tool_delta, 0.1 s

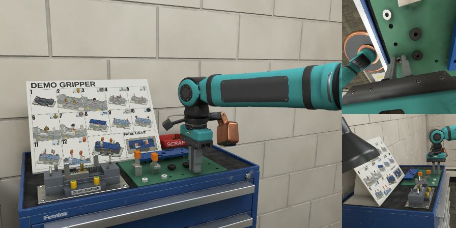R 74 306 819, 0 100 0, -43 0 90, 15. Camera 323, 0 18 98, 100 -1 0

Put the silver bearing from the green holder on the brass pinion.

R505501465500500500485
